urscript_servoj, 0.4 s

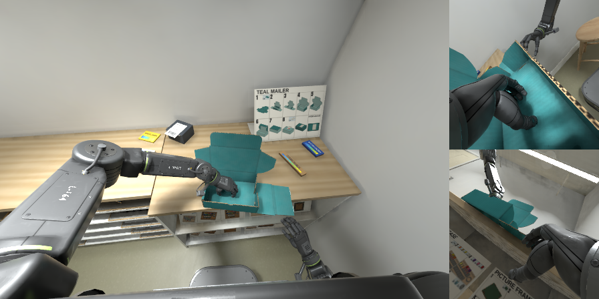R joints -27 9 17 67 149 -74 -144, 299 -269 811, 82 38 -42, 38 18 91, 56, tips 13 5 105, 17 73 105, 3 74 105, -10 74 102, -23 75 92. L joints 77 19 -120 85 -67 25 128, 428 -27 875, 0 0 -100, 12 99 0, 43, tips 13 -12 104, 18 -69 105, 3 -67 105, -11 -68 102, -23 -70 92. Torso joints 842. Base. Head -3 48. Camera 129 -5 1511, 67 -3 -74, -5 -100 0
servoj([-0.4672, 0.1625, 0.2921, 1.1745, 2.5968, -1.2854, -2.5175]) # right
rq_move(79) # right
set_thumb([0.013, 0.005, 0.105]) # right
set_index([0.017, 0.073, 0.105]) # right
set_middle([0.003, 0.074, 0.105]) # right
set_ring([-0.010, 0.074, 0.102]) # right
set_little([-0.023, 0.075, 0.092]) # right
servoj([1.3464, 0.3325, -2.0989, 1.4921, -1.1607, 0.4295, 2.2397]) # left
rq_move(119) # left
set_thumb([0.013, -0.012, 0.104]) # left
set_index([0.018, -0.069, 0.105]) # left
set_middle([0.003, -0.067, 0.105]) # left
set_ring([-0.011, -0.068, 0.102]) # left
set_little([-0.023, -0.070, 0.092]) # left
set_torso([0.842])
set_base([0.000, 0.000, 0.0000])
set_head([-0.0519, 0.8373])

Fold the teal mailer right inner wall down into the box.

servoj([-0.4369, 0.1713, 0.2892, 1.1714, 2.5871, -1.2575, -2.4989]) # right
rq_move(78) # right
servoj([1.3300, 0.3329, -2.0949, 1.4778, -1.1582, 0.4312, 2.2224]) # left
rq_move(118) # left
set_thumb([0.013, -0.012, 0.105]) # left
set_index([0.017, -0.067, 0.105]) # left
set_base([0.000, 0.000, -0.0003])
set_head([-0.0547, 0.8372])
